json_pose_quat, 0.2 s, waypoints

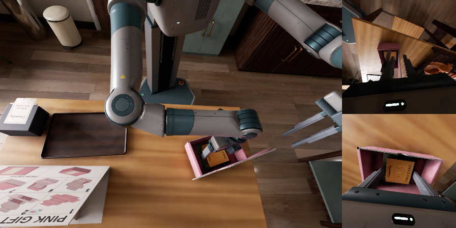R 662 -97 844, 10 -1 -99, 10 100 0, 106. L 730 77 1033, 4 -42 -90, 100 8 0, 30. Base. Camera 683 -393 1482, -36 26 -90, 40 91 11
{"right": {"position": [0.662, -0.097, 0.844], "rotation": [0.050, 0.049, 0.998, -0.003], "gripper": 0.106}, "left": {"position": [0.730, 0.077, 1.033], "rotation": [0.161, 0.663, 0.716, -0.147], "gripper": 0.030}, "base": [0.000, 0.000, 0.000]}

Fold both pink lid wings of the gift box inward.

{"right": {"position": [0.655, -0.099, 0.891], "rotation": [0.044, 0.062, 0.997, -0.002]}, "left": {"position": [0.730, 0.078, 1.033], "rotation": [0.161, 0.664, 0.716, -0.147]}}
